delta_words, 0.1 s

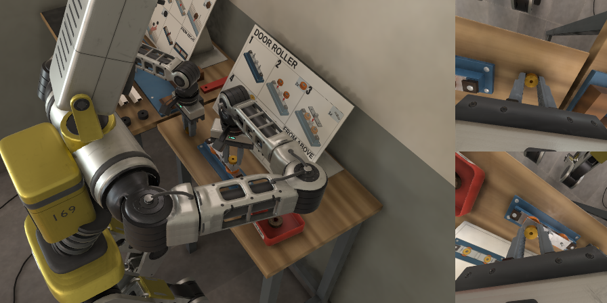R 27 893 778, 0 100 0, -97 0 23, 24. L -104 956 952, 0 100 0, -54 0 84, 24. Base. Camera 970, 1 74 67, 100 -1 0

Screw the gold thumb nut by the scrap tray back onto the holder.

R down 2 away 1 tipaway 0 close 6 L close 6 B500500500
